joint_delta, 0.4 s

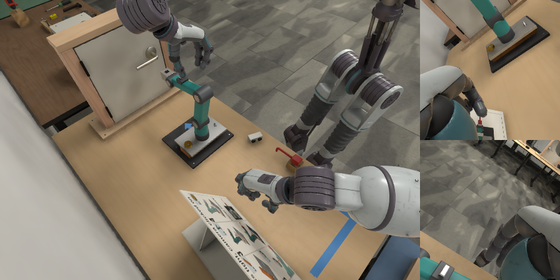R joints 108 28 -105 93 121 -106 -138, 578 -97 1112, 0 0 -100, -93 -37 0, 46, tips 21 25 153, 29 91 155, 6 91 155. L joints 14 50 -19 114 64 -59 -36, 533 265 856, 13 2 -99, -49 87 -4, 28, tips 24 -24 133, 25 -92 135, 9 -55 92. Torso joints 554. Base. Camera 736 520 1577, -18 -58 -80, -93 38 -6

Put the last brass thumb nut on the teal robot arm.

R501500500501500500501499t500500500i500500500m500500500 L291500572639261574696501i500500500m500500500 B500500500
